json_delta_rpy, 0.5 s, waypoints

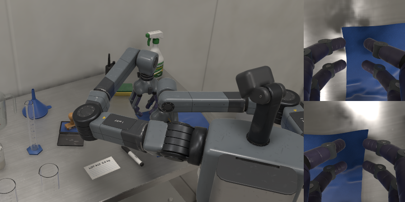R 396 332 53, 0 0 -100, -56 83 0, 29, tips 22 -24 176, 22 24 176, -22 24 176, -22 -24 176. L 577 453 53, 0 0 -100, 56 -83 0, 29, tips 22 24 176, 22 -24 176, -22 -24 176, -22 24 176. Camera -986 135 1332, 78 14 -61, 23 -97 7

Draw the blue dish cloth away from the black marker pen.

{"right": {"position": {"x": 2.9, "y": 0.3, "z": -33.8}, "rotation": {"roll": 0.4, "pitch": 0.5, "yaw": -0.1}, "grip": 0.20, "thumb": {"thumb_x": 0.0, "thumb_y": -0.4, "thumb_z": 0.5}, "index": {"index_x": 0.0, "index_y": 0.4, "index_z": 0.1}, "middle": {"middle_x": 0.0, "middle_y": 0.4, "middle_z": 0.1}, "ring": {"ring_x": 0.0, "ring_y": -0.4, "ring_z": 0.1}}, "left": {"position": {"x": 3.9, "y": -2.1, "z": -35.1}, "rotation": {"roll": -0.4, "pitch": 0.0, "yaw": 0.0}, "thumb": {"thumb_x": 0.0, "thumb_y": 0.0, "thumb_z": -0.1}, "index": {"index_x": 0.0, "index_y": -0.3, "index_z": 0.1}, "middle": {"middle_x": 0.0, "middle_y": -0.3, "middle_z": 0.1}, "ring": {"ring_x": 0.0, "ring_y": 0.3, "ring_z": 0.1}}}
